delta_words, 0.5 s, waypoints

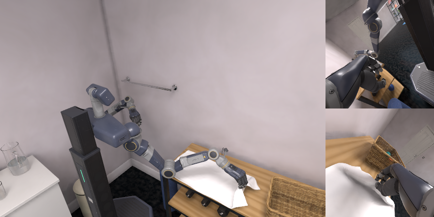R 381 928 864, 23 96 -17, 77 -29 -58, 0, tips 18 44 122, 25 58 126, 4 56 125, -13 50 122, -27 52 109. L -289 784 1383, 12 94 -31, -34 34 88, 26, tips 15 -26 124, 21 -67 125, 4 -67 126, -13 -67 122, -28 -70 109. Camera 999, -4 42 91, 100 8 0

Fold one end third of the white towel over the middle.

R left 36 up 20 away 37 tipnear 6 ccw 1 tipright 8t500524488i495481492m501491496r500500500l500499500 L right 0 close 1t500500500i500500500m500500500r500500500l500500500
